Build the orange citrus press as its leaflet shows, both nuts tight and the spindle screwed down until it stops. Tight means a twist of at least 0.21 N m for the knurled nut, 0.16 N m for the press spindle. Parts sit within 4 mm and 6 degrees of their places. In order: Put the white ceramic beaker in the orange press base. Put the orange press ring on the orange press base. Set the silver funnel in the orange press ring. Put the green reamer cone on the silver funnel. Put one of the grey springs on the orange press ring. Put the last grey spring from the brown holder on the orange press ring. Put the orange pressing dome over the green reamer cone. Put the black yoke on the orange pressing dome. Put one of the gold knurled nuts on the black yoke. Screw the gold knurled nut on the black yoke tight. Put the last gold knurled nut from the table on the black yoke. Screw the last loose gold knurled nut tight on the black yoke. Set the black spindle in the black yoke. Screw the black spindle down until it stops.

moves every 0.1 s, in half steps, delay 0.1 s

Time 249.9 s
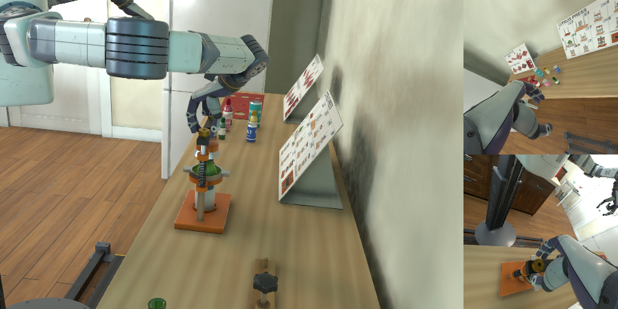C522 R488592506499600501416499555039t515520624i524573626m506574625r490540566l479539560e465532432 L427565649500600501410500457052t515487624i524420625m507420625r490460566l479461560e327536665

R501502498498370499500
R501500498498370499500e539482584
R500500500498372499500
R502500501498386499500e519484553
R501500498498404499500
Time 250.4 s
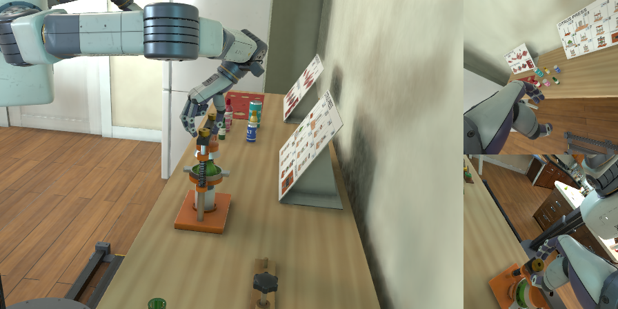C522 R488592507499600501410500456039t515520624i524573626m506574625r490540566l479539560e475528451 L427565649500600501410500457052t515487624i524420625m507420625r490460566l479461560e327536665

R501498498498436499500
R501500498498468499500
hold
hold
R500500500
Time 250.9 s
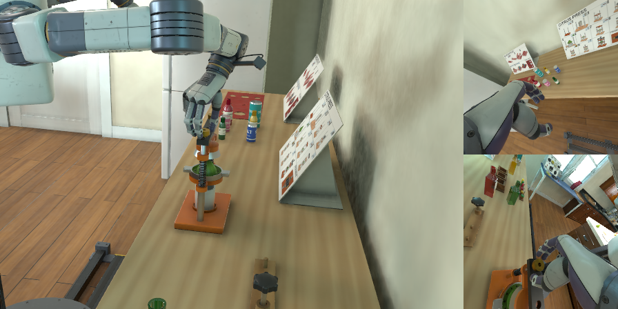C522 R489592506499600500441500420039t515520624i524573626m506574625r490540566l479539560e476527455 L426565649500600501410500457052t515487624i524420625m507420625r490460566l479461560e327536665

hold
hold
Rt500505500i500494500m500495500
R500500500500502500500
R500500500500504500500t500505500i500494500
R500498500t500504500i500494500m500495500
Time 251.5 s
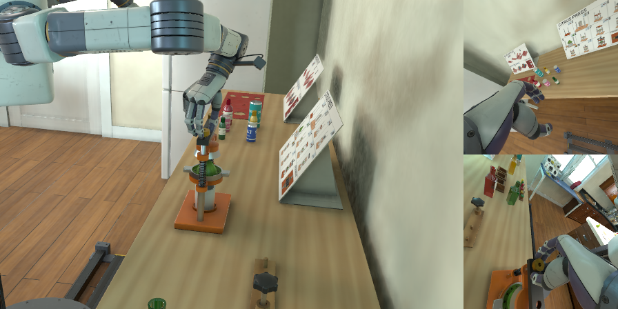C522 R489592507499600500440499420030t515524624i524568626m506569625r490540566l479539560e476527455 L426565649500600501410500457052t515487624i524420625m507420625r490460566l479461560e327536665

R500498500500506500500t500504500i500494500
R500498500500510500500t500504500i500494500m500495500
R500500500500518500500t500504500i500499499m500495500
R500500500500532500500t500499500m500495500
R500500500500550500500t500506498i499494498m500498499
